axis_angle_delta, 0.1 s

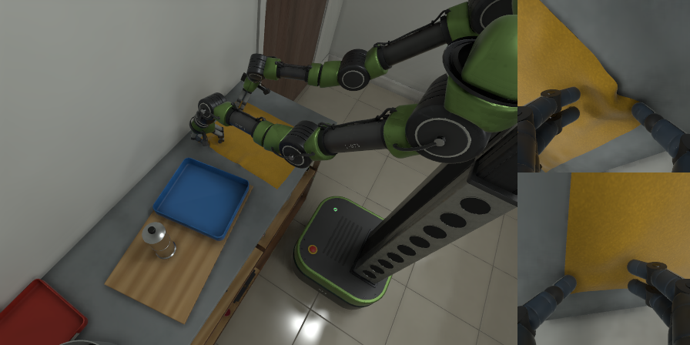R 726 -70 26, 23 31 -92, -29 93 23, 53, tips 0 -38 145, 12 33 147, -12 33 147. L 712 164 24, -4 -26 -96, 78 60 -19, 54, tips 0 38 145, 12 -33 147, -12 -33 147. Base. Camera 184 694 978, 26 -45 -85, -84 -55 4

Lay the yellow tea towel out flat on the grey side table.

right position: -0.1 -0.1 -0.2; rotation: 0.36 0.91 -0.21 0.3; gripper: 5.5; thumb: 0.0 -0.1 0.1; index: 0.0 0.0 0.0; middle: 0.0 0.0 0.0
left position: 0.1 0.0 -0.2; rotation: -0.65 0.76 0.06 0.1; gripper: 5.5; thumb: 0.0 0.1 0.1; index: 0.0 0.0 0.0; middle: 0.0 0.0 0.0
base: 0.0 0.0 0.0
